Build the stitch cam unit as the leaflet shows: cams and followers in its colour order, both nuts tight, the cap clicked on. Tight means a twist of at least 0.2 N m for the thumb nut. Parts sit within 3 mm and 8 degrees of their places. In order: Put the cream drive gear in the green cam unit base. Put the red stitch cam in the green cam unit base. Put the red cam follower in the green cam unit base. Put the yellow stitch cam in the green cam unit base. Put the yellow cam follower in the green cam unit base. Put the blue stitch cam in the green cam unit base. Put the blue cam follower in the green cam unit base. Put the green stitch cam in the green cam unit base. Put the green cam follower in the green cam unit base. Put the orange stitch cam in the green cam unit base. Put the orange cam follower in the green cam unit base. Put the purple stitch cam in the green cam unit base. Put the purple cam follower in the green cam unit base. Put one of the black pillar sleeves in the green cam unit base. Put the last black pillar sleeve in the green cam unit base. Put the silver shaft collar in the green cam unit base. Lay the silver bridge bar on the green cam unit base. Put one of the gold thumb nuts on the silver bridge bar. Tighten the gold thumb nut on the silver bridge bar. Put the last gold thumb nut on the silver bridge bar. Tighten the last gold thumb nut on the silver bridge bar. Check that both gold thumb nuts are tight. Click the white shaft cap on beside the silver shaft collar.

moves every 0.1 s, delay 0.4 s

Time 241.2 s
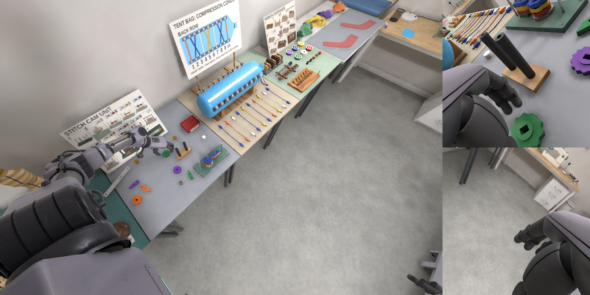C562 R630646213500600500570500571096t515488623i526605624m505606625r484606622l460602603e574612124 L417722361500600499407500462057t515489625i524417625m505417626r489460566l473462560e388621294 E545562

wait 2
Lt500499500i500502500m500502500
Lt500495500i499505500m500505500
hold
Lt500496500i500505500m500505500
Lt500496500i500505500m500505500
Lt500496500m500505500
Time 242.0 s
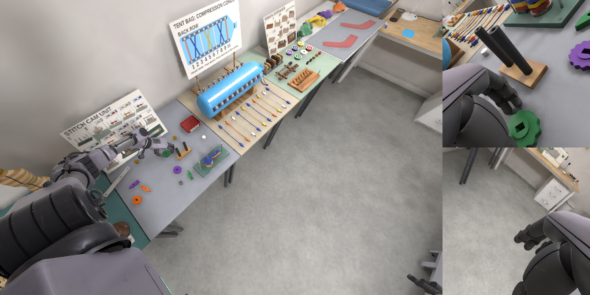C562 R630645213500600501570500571096t515488623i526605624m505606625r484606622l460602603e574612124 L417724361500600500407500463056t515489625i524417625m505417625r489460566l473462560e390622294 E545562

Lt500501500i500499500m500505500
Lt500498500i500501500m500501500
Lt501493499i500503500m500502499r500500499l500500499
Lt501488498i500506499m500504498r500500497l500500497
Lt501487498
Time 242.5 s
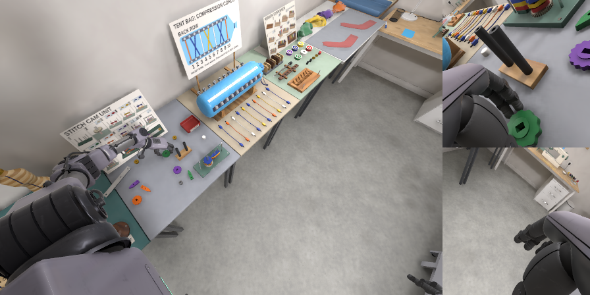C562 R630645213500600501570500571096t515488623i526605624m505606625r484606622l460602603e574612124 L417724361500600500407500462046t515485625i523423625m505425626r489460566l473462560e390622294 E545562

Lt501487498i499507499m500506499r500500497l500500498
Lr500500497l500500498
Ll500500498
Lr500500497l500500498
hold
Lr500499497l500499498
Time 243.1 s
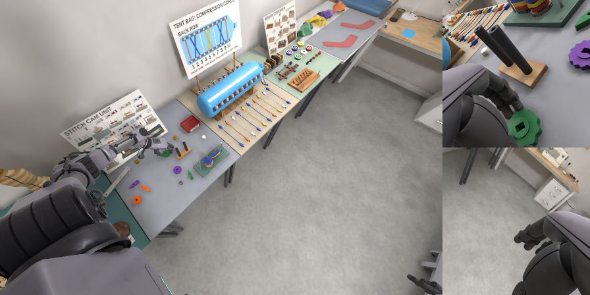C562 R630645213500600501570500571096t515488623i526605624m505606625r484606622l460602603e574612124 L417724361500600499407500462043t515483624i523424625m505426625r489460562l473462556e390622294 E545562

L500500500
L500496500
L500492500t500488498r500499498l500499498
L499489500
L500490500
L500490500
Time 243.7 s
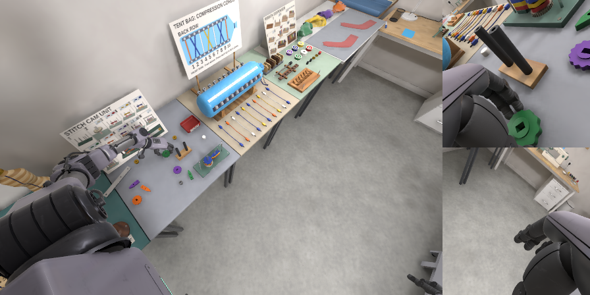C562 R630645213500600501570500571096t515488623i526605624m505606625r484606622l460602603e574612124 L417724361500600499407500462043t515483624i523424625m505426625r488459558l473461553e390622294 E545562

L501490499
hold
hold
hold
hold
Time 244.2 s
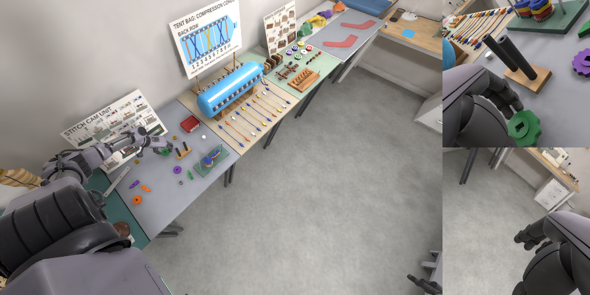C562 R630645213500600501570500571096t515488623i526605624m505606625r484606622l460602603e574612124 L417719361500600500407500462043t514483624i523424625m505426625r488458556l472460551e385618294 E545562

L497495496500503500500
L495490492500505500500t502488498r500499500l500499499
L491484488500508500500
L493480484500511500500
L502480480500514500500
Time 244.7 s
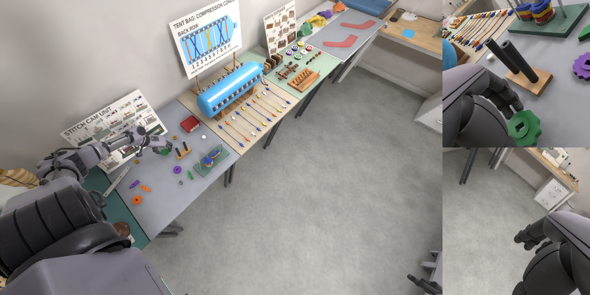C562 R630645213500600501570500571096t515488623i526605624m505606625r484606622l460602603e574612124 L417718361500600499407500463043t514483624i523424625m505426625r488458556l472460551e383615295 E545562

L513483475499516500500
L520486472499518500500
L521487472499518500500
L523486474499518500500
L527485475499518500500
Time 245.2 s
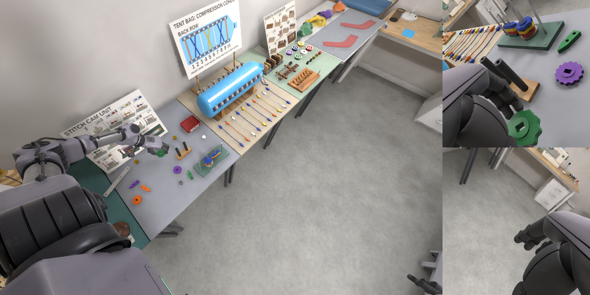C562 R630646213500600501570500571096t515488623i526605624m505606625r484606622l460602603e574612124 L415710354499600500403499477043t515483624i523424625m505426625r488457556l472460550e377603297 E545562

L533483481500519500500
L537482489500518499500
L540481492499518499500
L541480491499518500500
L539480490500518500500
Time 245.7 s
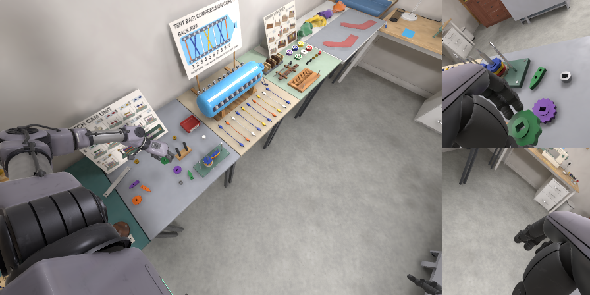C562 R630645213500600501570500571096t515488623i526605624m505606625r484606622l460602603e574612124 L428702340499600500401499512043t515483624i523424625m505426625r488457556l472460550e375592302 E545562

L537481492500517500500
L535485494500515500500
L531490497500512500500
L527495503500509500500
L525499508500507500500
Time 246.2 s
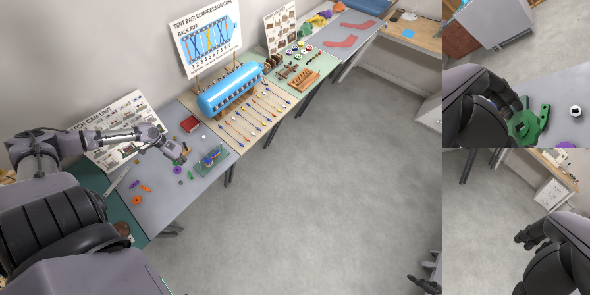C562 R630645213500600500570500571096t515488623i526605624m505606625r484606622l460602603e574612124 L448692335499600500410499543043t515483624i523424625m505426625r488457556l472460550e379603300 E545562

L525501511500506500500
L525501512500506500500
L526500513500506500500
L526500513500507500500
L528500513500507500500
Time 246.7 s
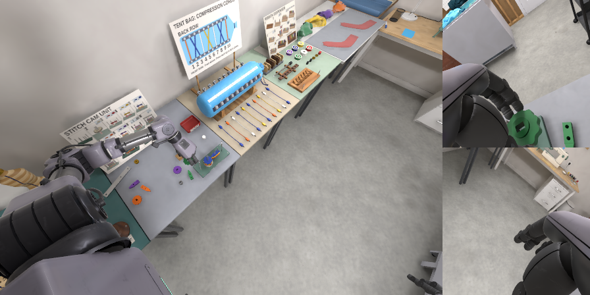C562 R630645213500600500570500571096t515488623i526605624m505606625r484606622l460602603e574612124 L461688335499600500418499558043t515483624i523424625m505426625r488457556l472460550e389619297 E545562

L529500513500507500500
L525503511500506500500
L519506508501504501500
L510508504501502501500
L504506502
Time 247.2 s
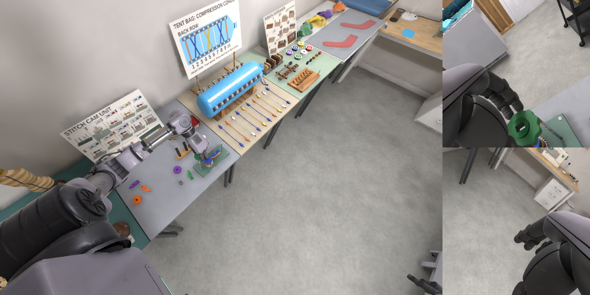C562 R630646213500600500570500571096t515488623i526605624m505606625r484606622l460602603e574612124 L476689343500600500427500568043t515483624i523424625m505426625r488457556l472460550e415636298 E545562

L499504501
hold
hold
hold
L500502500499500499500
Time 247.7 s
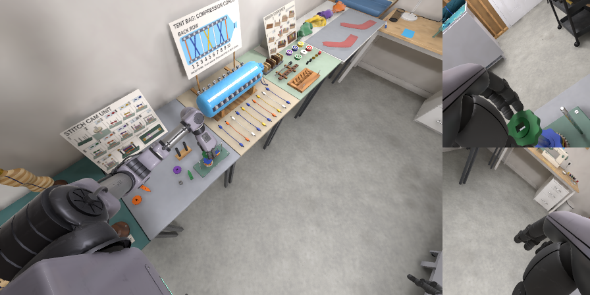C562 R630645213500600500570500571096t515488623i526605624m505606625r484606622l460602603e574612124 L483691345499600500430499572043t515483624i523424625m505426625r488457556l472460550e425638299 E545562

L500505501
L500509501499501499500
L501511500
L500512500500500500500
L499512500
L499511500
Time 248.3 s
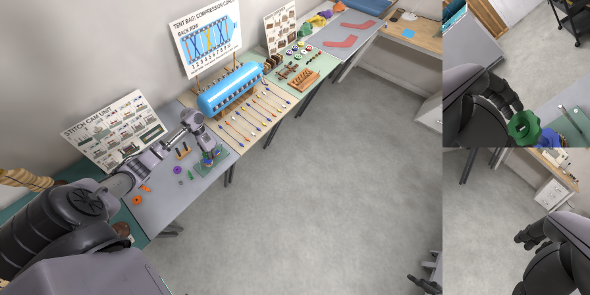C562 R630646213500600501570500571096t515488623i526605624m505606625r484606622l460602603e574612124 L483693346500600499430500572043t515483624i523424625m505426625r488457556l472460550e425638299 E545562

L500510500
L500508500
L500508500
L499510500
L500513500
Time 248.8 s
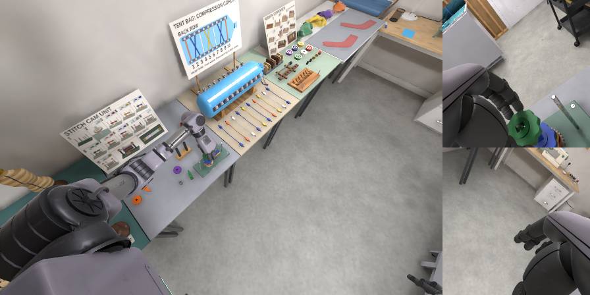C562 R630645213500600501570500571096t515488623i526605624m505606625r484606622l460602603e574612124 L483699346500600499430501572043t515483624i523424625m505426625r488457556l472460550e428639298 E545562

L500514499
L500514499
L499513500
L499513500
L499508499
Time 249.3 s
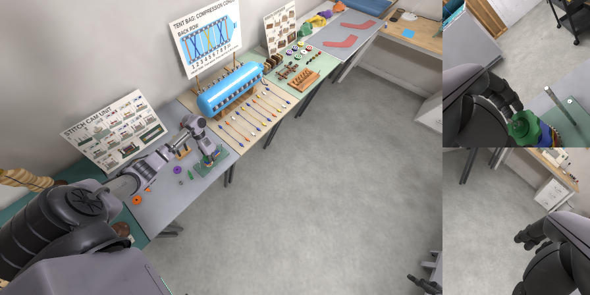C562 R630645213500600501570500571096t515488623i526605624m505606625r484606622l460602603e574612124 L483704346500600499430501572043t515483624i523424625m505426625r488457556l472460550e430640297 E545562

L500503499
hold
hold
Lt500494499i500503499m500503499
Lt499500500i500501500m500501500
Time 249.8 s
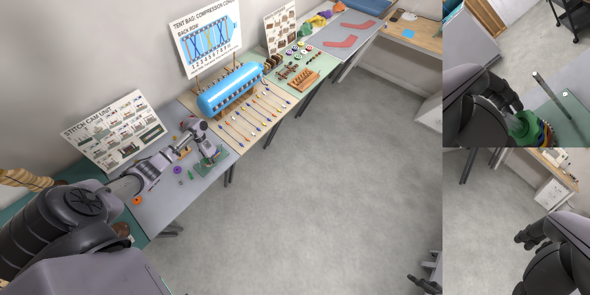C562 R630645213500600501570500571096t515488623i526605624m505606625r484606622l460602603e574612124 L483710346500600499431501572043t515483624i523424625m505426625r488457556l472460550e433641297 E545562

Lt500501500i500499500m500499500
Lm500499500
L499501500t501500500i500499500m500499500
Lt500501500i500498500m500498500
Lt500504500i500496500m500495500
Lt500504500m500495500
